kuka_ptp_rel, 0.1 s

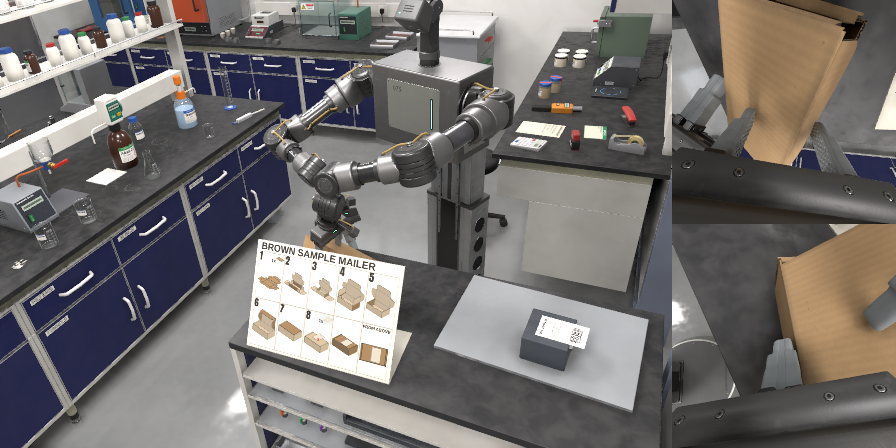R joints 60 29 -90 113 -40 -29 52, 439 1 954, 20 62 -76, 96 3 28, 0. L joints 89 7 -105 74 -63 15 72, 550 16 1009, -12 -27 -96, 99 3 -14, 69. Torso joints 873. Base. Camera 1415 1117 1995, -53 -65 -54, -73 68 -9

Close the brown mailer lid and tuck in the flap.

R: GRIP(0.7)
L: PTP_REL {A1 -0.10, A2 0.32, A3 0.18, A4 0.94, A5 0.16, A6 -0.81, A7 0.42}
L: GRIP(69.0)
